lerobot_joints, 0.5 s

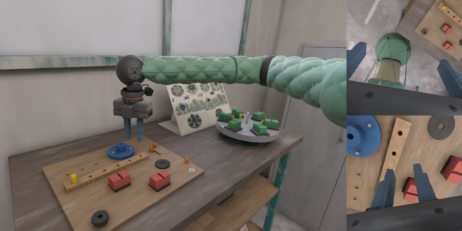R joints 88 71 -88 121 89 -90 127, 638 -390 121, -1 0 -100, -98 -22 1, 29. L joints 118 25 -80 99 -61 107 -100, 638 -24 532, 0 0 -100, 0 -100 0, 110. Torso joints 640. Camera 272 71 401, 42 -84 -33, -89 -45 4
{"right_j1.pos": 87.6, "right_j2.pos": 71.4, "right_j3.pos": -87.7, "right_j4.pos": 121.1, "right_j5.pos": 89.2, "right_j6.pos": -90.5, "right_j7.pos": 127.0, "right_grip.pos": 26, "left_j1.pos": 118.2, "left_j2.pos": 25.3, "left_j3.pos": -79.7, "left_j4.pos": 98.6, "left_j5.pos": -60.7, "left_j6.pos": 106.7, "left_j7.pos": -100.0, "left_grip.pos": 100, "t1.pos": 640.1}

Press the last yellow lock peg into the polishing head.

{"right_j1.pos": 87.6, "right_j2.pos": 55.1, "right_j3.pos": -88.4, "right_j4.pos": 115.2, "right_j5.pos": 88.2, "right_j6.pos": -90.2, "right_j7.pos": 143.3, "right_grip.pos": 26, "left_j1.pos": 118.3, "left_j2.pos": 25.2, "left_j3.pos": -79.6, "left_j4.pos": 98.5, "left_j5.pos": -60.5, "left_j6.pos": 106.7, "left_j7.pos": -99.9, "left_grip.pos": 100, "t1.pos": 638.1}
